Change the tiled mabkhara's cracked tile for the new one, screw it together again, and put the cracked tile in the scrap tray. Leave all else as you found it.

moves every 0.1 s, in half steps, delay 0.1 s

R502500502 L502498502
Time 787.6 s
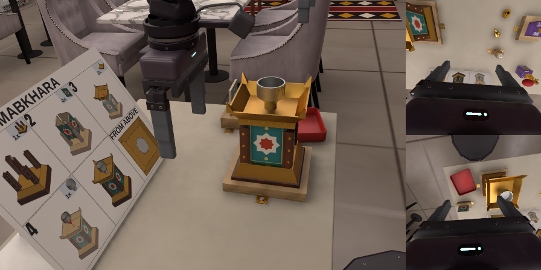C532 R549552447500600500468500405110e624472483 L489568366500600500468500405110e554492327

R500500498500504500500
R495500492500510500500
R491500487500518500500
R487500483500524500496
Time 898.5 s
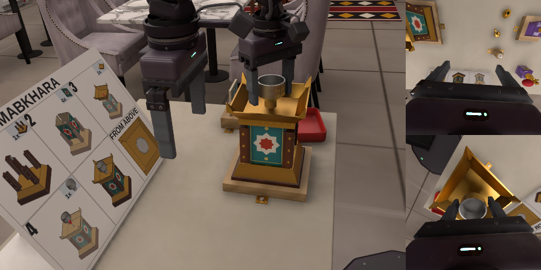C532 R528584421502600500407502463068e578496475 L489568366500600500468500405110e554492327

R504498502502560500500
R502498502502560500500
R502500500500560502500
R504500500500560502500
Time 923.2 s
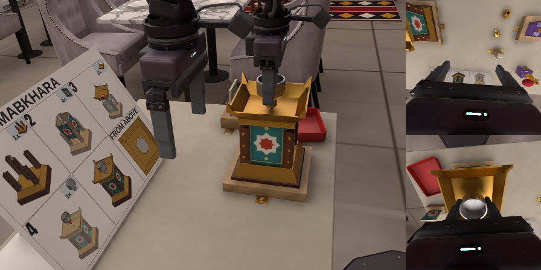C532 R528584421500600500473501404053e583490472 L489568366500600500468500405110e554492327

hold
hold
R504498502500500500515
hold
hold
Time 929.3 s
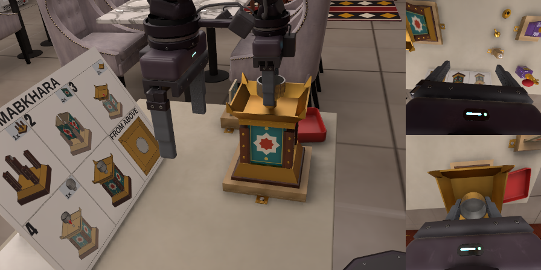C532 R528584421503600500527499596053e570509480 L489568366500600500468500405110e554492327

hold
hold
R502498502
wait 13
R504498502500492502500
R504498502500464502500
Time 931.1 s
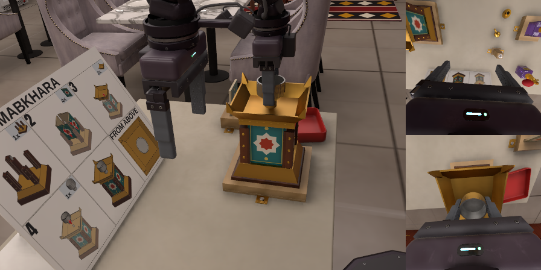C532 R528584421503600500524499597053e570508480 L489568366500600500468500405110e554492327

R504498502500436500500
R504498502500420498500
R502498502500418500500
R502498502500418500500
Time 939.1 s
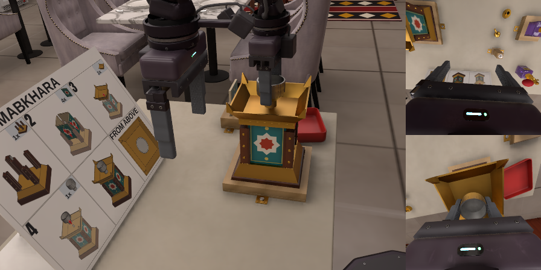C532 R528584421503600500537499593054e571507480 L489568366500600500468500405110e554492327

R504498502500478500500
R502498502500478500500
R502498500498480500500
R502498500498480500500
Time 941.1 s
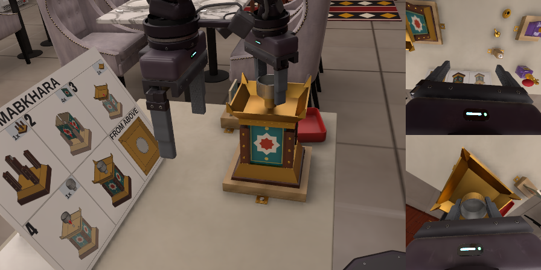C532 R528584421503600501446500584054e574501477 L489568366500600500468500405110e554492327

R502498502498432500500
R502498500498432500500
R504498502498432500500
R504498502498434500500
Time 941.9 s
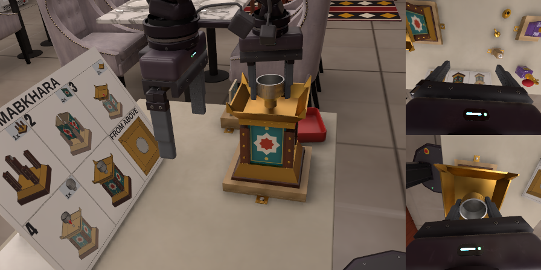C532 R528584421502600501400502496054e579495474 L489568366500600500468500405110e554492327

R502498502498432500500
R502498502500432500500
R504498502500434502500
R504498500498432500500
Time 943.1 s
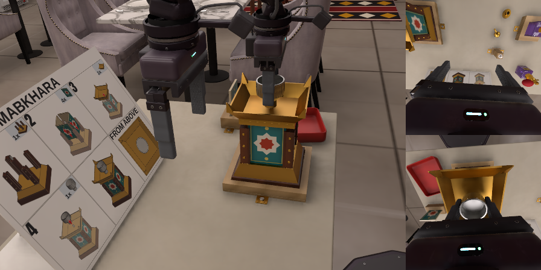C532 R528584421500600501474501403054e586487468 L489568366500600500468500405110e554492327

R502498502500500500500
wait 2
R502496502
hold
R502496502
R502496500
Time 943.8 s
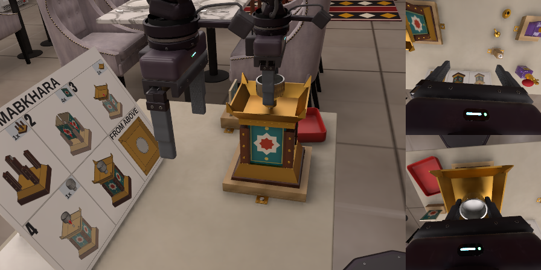C532 R528584421500600501474501403054e586487468 L489568366500600500468500405110e554492327

hold
R504496502
R504496502
hold
R502496500
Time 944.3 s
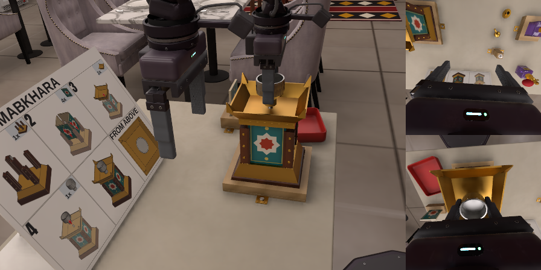C532 R528583421500600501474501403054e586487468 L489568366500600500468500405110e554492327

hold
hold
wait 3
R504496502
R504484502
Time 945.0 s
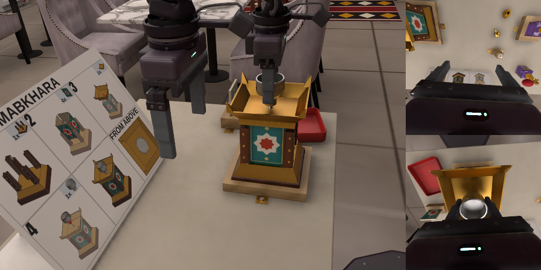C532 R527583421500600501474501403054e586487468 L489568366500600500468500405110e554492327

R502470502498502500500
R500456502498504500500
R498446506498508500500
R493442513500518500500
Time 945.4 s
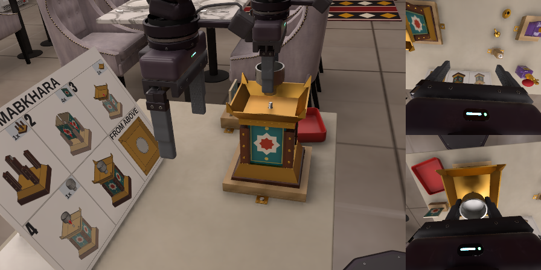C532 R527574421500600500471500404054e590484469 L489568366500600500468500405110e554492327

R485448519500528500500
R482466523500530500500
R480484524500528500500
R480494524500528500500
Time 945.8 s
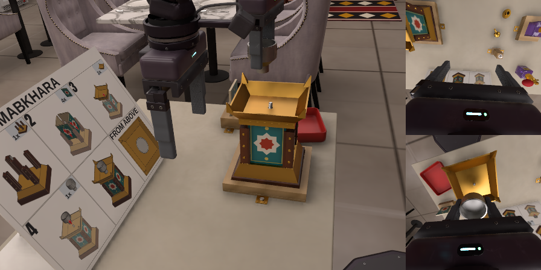C532 R523566425500600500453500412054e591483468 L489568366500600500468500405110e554492327

R482498525500528502500
R482498525500526502500
R480498528500526500500
R480500528500528500500
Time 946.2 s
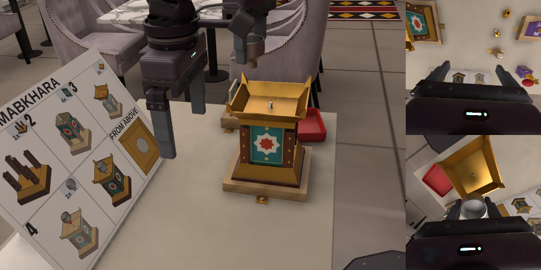C532 R518566431500600500434500425054e589485469 L489568366500600500468500405110e554492327

R478500528500528500500
R478500530500526500500
R480500530500526500500
R480500528500526502500
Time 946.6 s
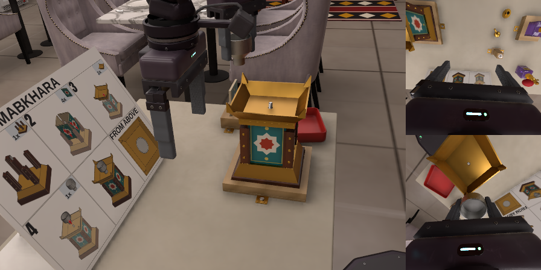C532 R512567437500600499420500440054e586487469 L489568366500600500468500405110e554492327

R480500528500528502500
R480500528500528500500
R478500528500528500500
R478502526502528500500
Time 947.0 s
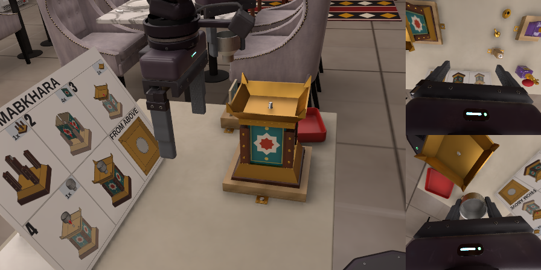C532 R507567442500600499410500456054e584489470 L489568366500600500468500405110e554492327

R480500524500526500500
R480500524500526502500
R482502523500528502500
R482504523500528500500
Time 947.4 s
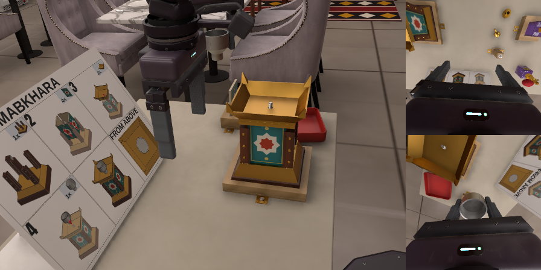C532 R502567447500600500403500476054e581492468 L489568366500600500468500405110e554492327

R480508522500528500500
R477518520500532500500
R477530520500534500500
R477538520500532502500
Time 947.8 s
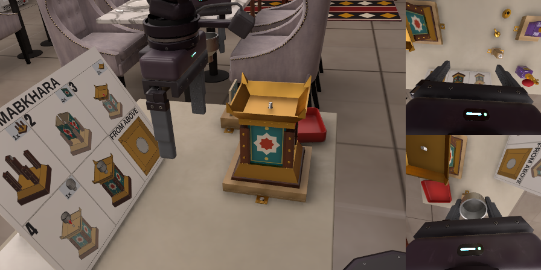C532 R497571452500600500400500500054e576497467 L489568366500600500468500405110e554492327

R479544520500530502500
R485548515500526500500
R491550511500522500500
R494548506500514502500
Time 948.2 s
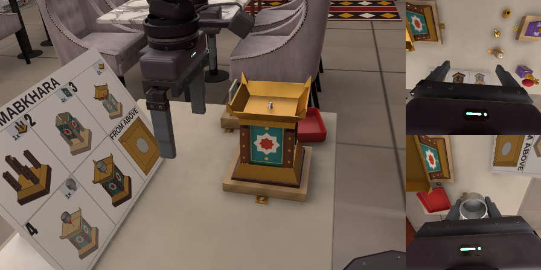C532 R491583455500600500403500523054e570506468 L489568366500600500468500405110e554492327

R498544504500506502500
R502544504
R504546502500502500500
R504548502
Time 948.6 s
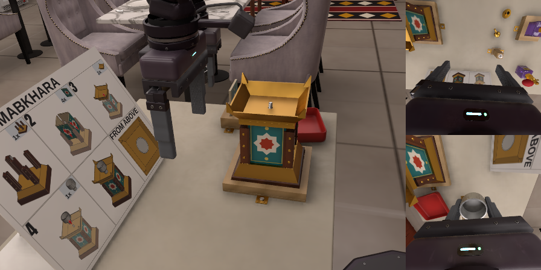C532 R491592456500600500404500526054e568510471 L489568366500600500468500405110e554492327

R504550502500502500500
R504550502e485540509
R502552502500502502500
R502554504e484546507
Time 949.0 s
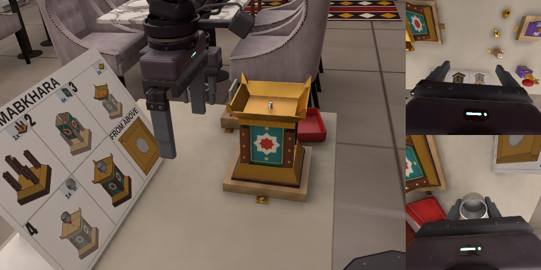C532 R491605456500600500404500528054e565518474 L489568366500600500468500405110e554492327

R504556502
R504550502
R504542502
R504534500
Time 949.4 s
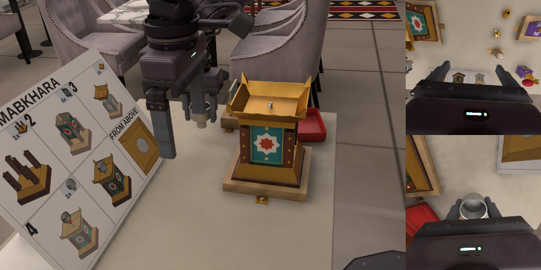C532 R491615456500600500404500528054e563524475 L489568366500600500468500405110e554492327

R504524500
R504510500
hold
hold
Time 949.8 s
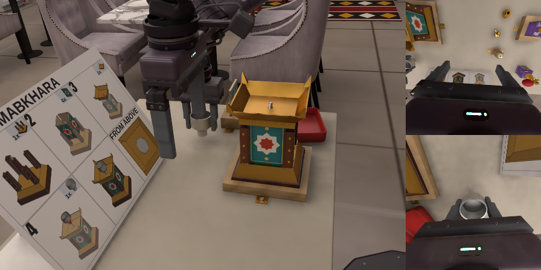C532 R491620456500600500404500528054e562527475 L489568366500600500468500405110e554492327

R504498502
hold
R504504502
R504508502502502498500
R504508502
R504508500502500500500e493522488
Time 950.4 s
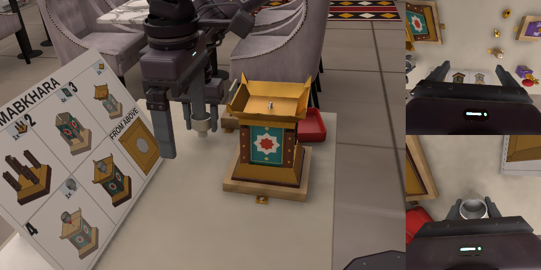C532 R491621456500600501404500529054e562528474 L489568366500600500468500405110e554492327

R504510504504500500500
R504508504
R504506502
Re498516494
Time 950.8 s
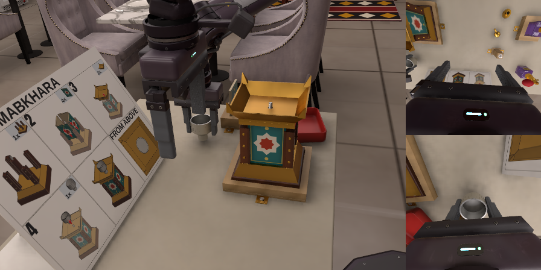C532 R491624456501600503404500529054e561531473 L489568366500600500468500405110e554492326

R504502502
R504502502
R504502502
R504502502
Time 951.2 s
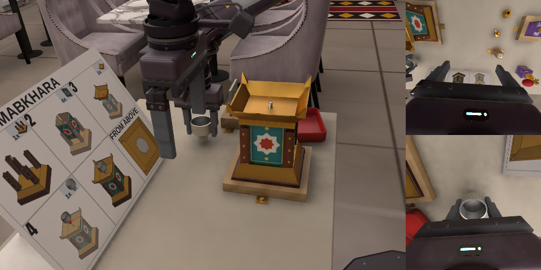C532 R491625456501600503404500529054e561532473 L489568366500600500468500405110e554492327

R504502502
R504504500
hold
R504502502
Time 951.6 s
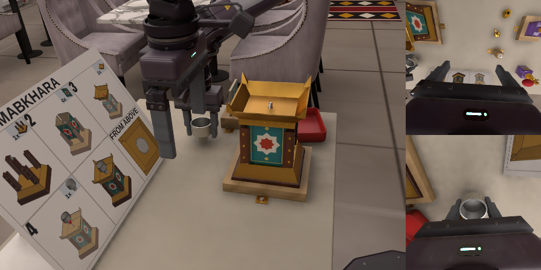C532 R491626456501600503404500529054e561533473 L489568366500600500468500405110e554492327

R504502502
R504498502
hold
hold
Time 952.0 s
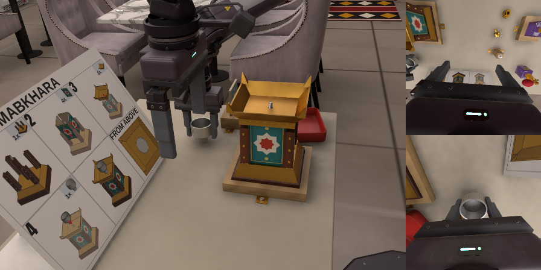C532 R491626456501600503404500529054e561533473 L489568366500600500468500405110e554492327

hold
hold
hold
R506498502500500500519
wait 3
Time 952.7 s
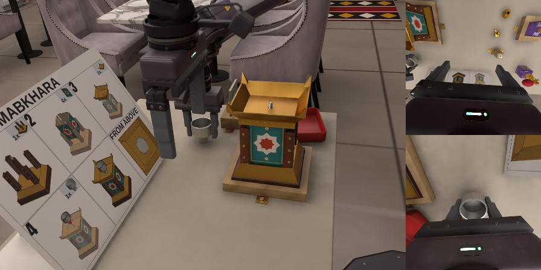C532 R491626456501600503404500529054e561533473 L489568366500600500468500405110e554492327

hold
hold
hold
hold
R504490500 L513498507504500500495
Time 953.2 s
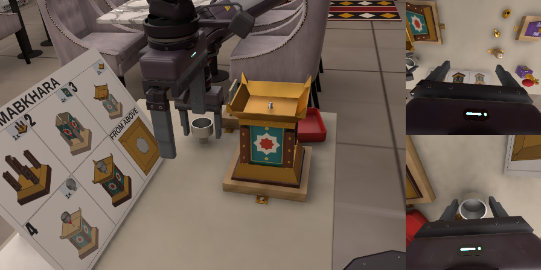C532 R491626456501600503404500529073e561533473 L489568366500600500468500405110e554492327

R504480500 L523498516510500497486e505502488
R504470502 L532498522516500495500
R504464502 L538500525519498493479
R504464502 L538502527520498495500
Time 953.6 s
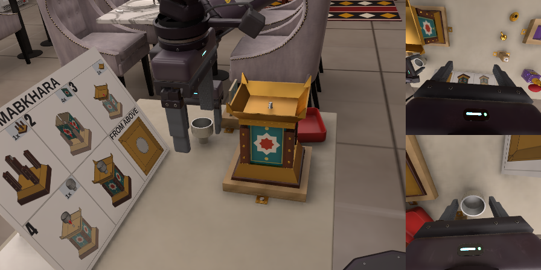C532 R491620456501600503404500529073e561530473 L495568371504599511469512406088e556494320

R504464502 L538502527520500495492e510518469
R504462502 L536502529519500493500
R506462504500500500497 L536502529518498493492
R506462504498500500507 L534504530516498495500
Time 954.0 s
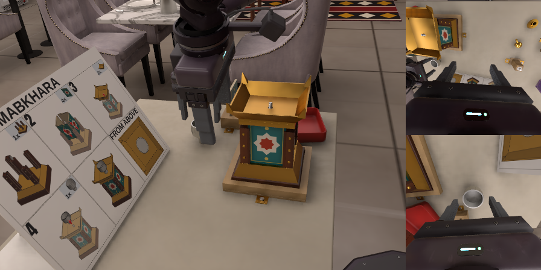C532 R491612456501600503404500529073e562525473 L503569377508597525471526408072e559499313

R506462504498500502490 L534506530516500495493
R508462503498500502500 L532506530516500495500
R510464503 L530506528516500495492
R508464505498500500497 L528506528516500495500
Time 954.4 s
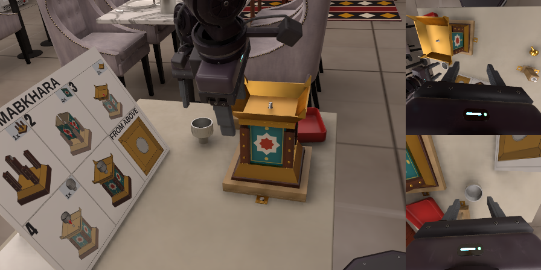C532 R492604457500600502404499529063e564520475 L509571383512593536472538412057e560505306

R508464505496500500495 L526508530516498495494
R510466505 L526508530514498497500
R513466507500500500495 L526508528512500497493
R517466509 L524508528512500495500
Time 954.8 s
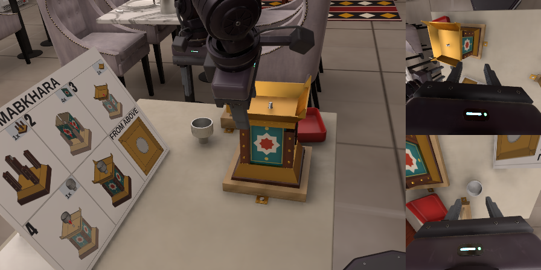C532 R493596458500600500404500529053e566516477 L514573389514588546474548416044e560512302

R519468509500500500494e512472505 L522508530514500495494
R521470510 L522510530512500497500
R521470512500500500494 L520514529510498497494
R523470512 L520518529510498497500
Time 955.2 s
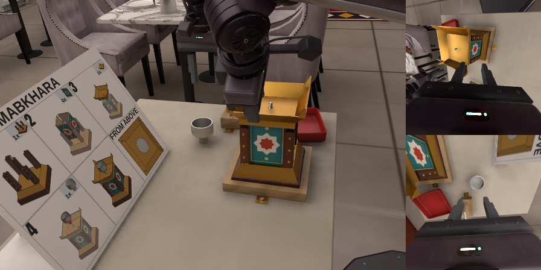C532 R496590460500600500404500529041e569510480 L518575395516584552476555420033e559515300

R525472512500500500495 L518520529510500497496
R525476512e517478511 L516520525508500497500
R523478512500500500497 L514518521506500500500
R519482509 L511512515504500500500
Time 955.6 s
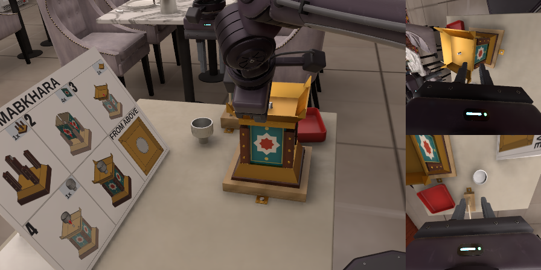C532 R501584462499600501404499529033e574504485 L522580401518580558477561424028e558519299

R514488505 L507508512504500500500
hold
R504498502 L502500502500500500503
hold
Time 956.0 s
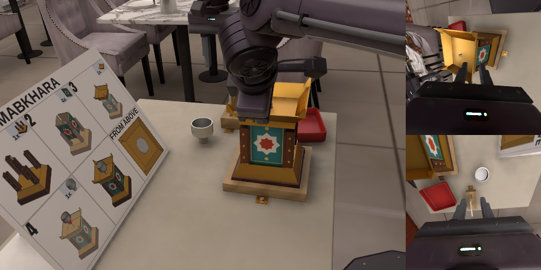C532 R503583463500600501404499529033e575503486 L522582403518578559477562425028e558520299

hold
hold
L504498500500500500503
L504498500500500500495
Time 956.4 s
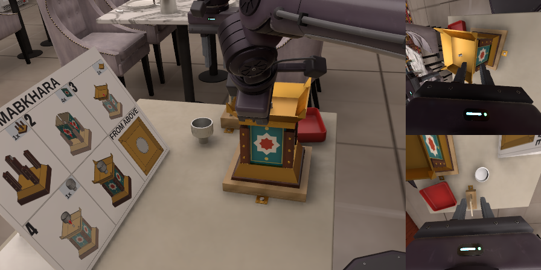C532 R503583463500600501404499529033e575503486 L522582403518579559477562425031e557520300

hold
hold
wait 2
L504498504
hold
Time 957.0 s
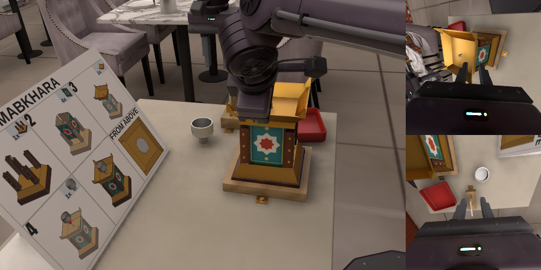C532 R503583463500600501404499529033e575503486 L522582402518579559477562425026e558520299

L504498502
hold
hold
L504502504500500500503
L505506508500500500496
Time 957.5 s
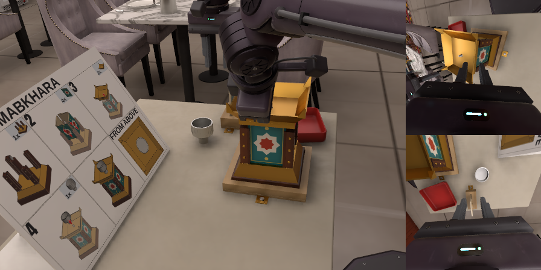C532 R503583463500600501404499529033e575503486 L523582403518578559477562425026e557520300

L505512510
L505514512500500502494
L507516514
L507514514500500500489
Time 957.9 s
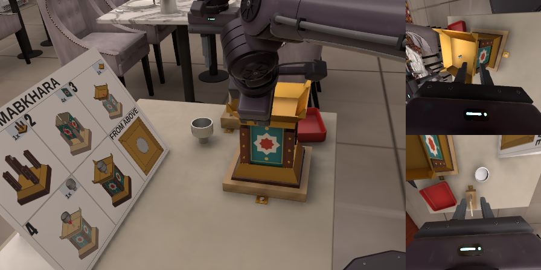C532 R503583463500600501404499529033e575503486 L523584405518579559477562425029e556519300

L507512512
L505512510
L505508510
L504506506
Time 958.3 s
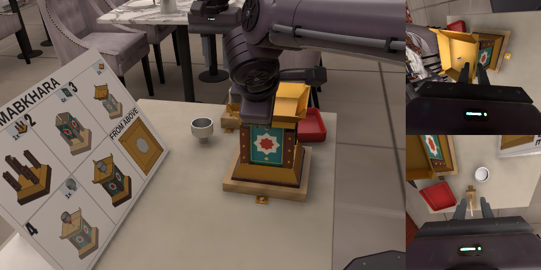C532 R503583463500600501404499529033e575503486 L524587407518578559477562425018e555519302

L504502504
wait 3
L502498500500500500482
hold
hold
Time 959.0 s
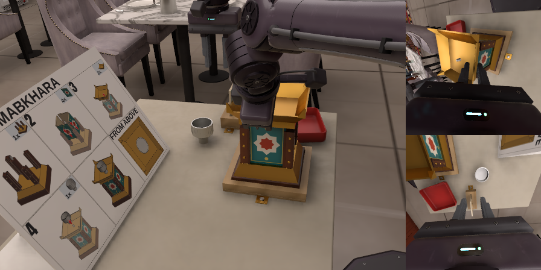C532 R503583463500600501404499529033e575503486 L524588408518578559477562425018e554519303

hold
hold
hold
hold
hold
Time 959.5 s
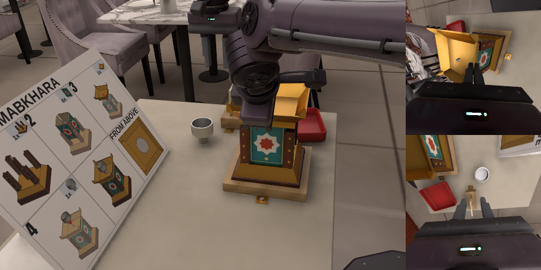C532 R503583463500600501404500529033e575503486 L524589408518579559477562425002e554519303

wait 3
L502496502
L502492502
L502488502
L504484502
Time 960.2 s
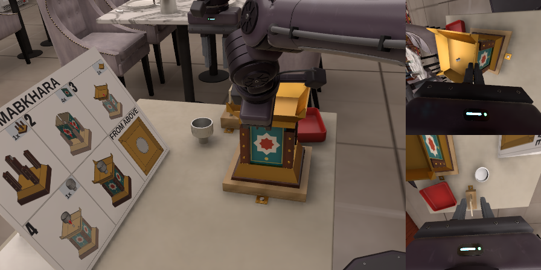C532 R503583463500600501404500529033e575503486 L524588408518579559477561424002e554518303

L504484502
L504486500
L502486500
L502484500
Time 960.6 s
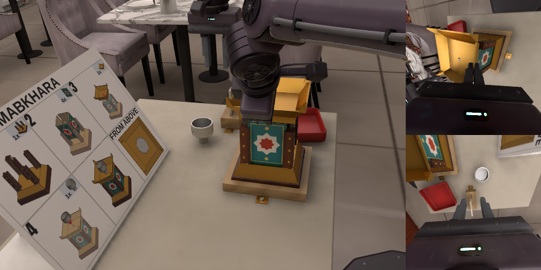C532 R503583463500600501404500529033e575503486 L524586408518579559477561424002e555518302

L502484502
L502486502
L502486502
L502486500502500500500
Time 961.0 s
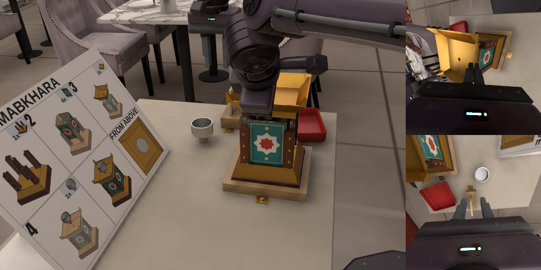C532 R503583463500600501404500529033e575503486 L524583408518579559477562425002e555517302

L504488500
L504492500
hold
L502496502
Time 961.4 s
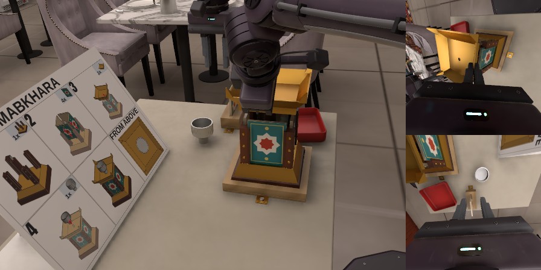C532 R503583463500600501404500529033e575503486 L524581408518579559477562425002e556517302

hold
hold
L502486500
L502476496
L499472492
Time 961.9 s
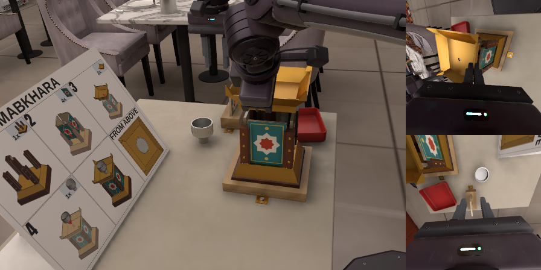C532 R503583463500600501404500529033e575503486 L524579407518579559477562425002e556517302

L497476486
L494482474
L491486467
L489490459
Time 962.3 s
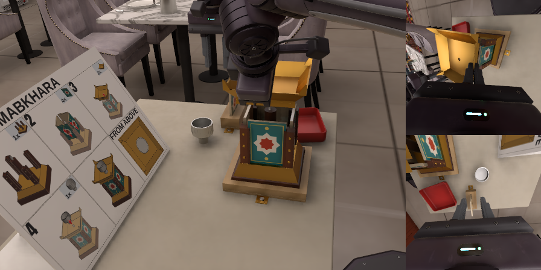C532 R503583463500600501404500529033e575503486 L522575403518578559477562425002e558517300

L487492457
L487496457e507518489
L489496461
L489496461
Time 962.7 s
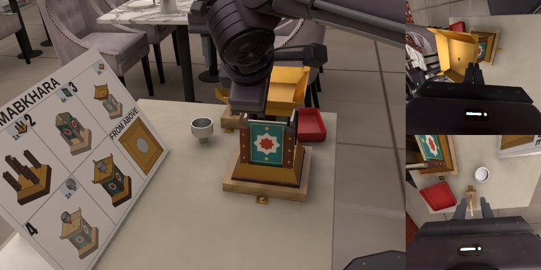C532 R503583463500600501404500529033e575503486 L519574392518578559477562425002e562522296

L489496461
L489496463
L489496465
L489498463
